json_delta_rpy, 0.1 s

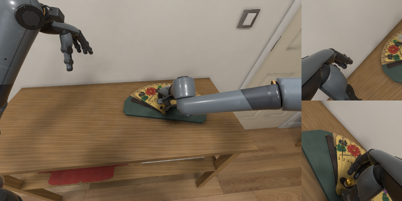R 586 10 80, 2 -1 -100, 89 46 2, 33, tips 17 22 123, 26 71 124, 6 71 125, -13 40 66. L 516 319 346, 0 0 -100, -100 0 0, 96, tips 17 13 122, 29 -106 123, 6 -107 125, -18 -107 121. Base. Head 8 45. Camera 130 11 567, 70 10 -71, 14 -99 0

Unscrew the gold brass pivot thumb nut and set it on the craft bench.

{"right": {"position": {"x": 0.6, "y": 0.6, "z": -0.4}, "rotation": {"roll": 0.3, "pitch": -0.1, "yaw": -7.5}}}
